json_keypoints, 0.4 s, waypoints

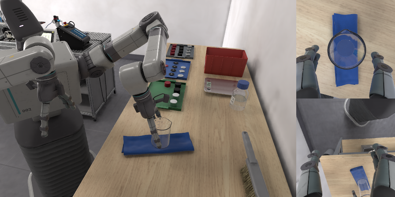R 420 29 152, 0 0 -100, -71 71 0, 126, tips 0 -76 146, 12 74 146, -12 74 147. L 574 332 80, 18 30 -94, 86 -51 1, 126, tips 0 75 146, 12 -74 147, -12 -74 146. Camera 1060 -4 602, -72 43 -55, 52 86 0
{"right": {"points": [420.8, 28.8, 272.0, 472.0, -23.0, 151.9, 368.6, 80.3, 152.2], "thumb": [0.0, -75.6, 145.8], "index": [11.5, 73.9, 146.1], "middle": [-11.5, 74.0, 146.9]}, "left": {"points": [552.1, 296.1, 193.0, 636.7, 294.7, 80.9, 510.7, 368.6, 80.0], "thumb": [0.0, 74.8, 145.6], "index": [11.5, -73.7, 146.6], "middle": [-11.5, -74.2, 146.4]}}

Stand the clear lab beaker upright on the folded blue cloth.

{"right": {"points": [420.8, 28.9, 272.0, 472.0, -22.9, 151.8, 368.6, 80.4, 152.1], "thumb": [0.0, -75.5, 145.8], "index": [11.5, 73.8, 146.1], "middle": [-11.5, 73.8, 147.0]}, "left": {"points": [548.8, 291.5, 207.3, 633.4, 290.1, 95.2, 507.3, 363.9, 94.3], "thumb": [0.0, 75.0, 145.6], "index": [11.5, -74.2, 147.1], "middle": [-11.5, -74.3, 146.4]}}
